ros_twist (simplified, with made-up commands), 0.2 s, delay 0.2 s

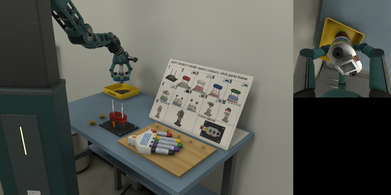R 595 -177 99, 0 1 -100, -68 74 0, 62, tips 0 -38 152, 36 21 152, -33 19 152. Base. Camera -881 -451 590, 92 8 -38, 8 -100 -1

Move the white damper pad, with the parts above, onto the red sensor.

twist: {linear: {x: 0.002, y: 0.000, z: 0.087}, angular: {x: 0.00, y: 0.00, z: 0.00}}
gripper: {position: 0.047}
thumb: {thumb_x: 0.000, thumb_y: 0.000, thumb_z: 0.000}
index: {index_x: 0.000, index_y: 0.000, index_z: 0.000}
middle: {middle_x: 0.005, middle_y: 0.000, middle_z: 0.000}
cmd_vel: {linear: {x: 0.000, y: 0.000}, angular: {z: 0.00}}
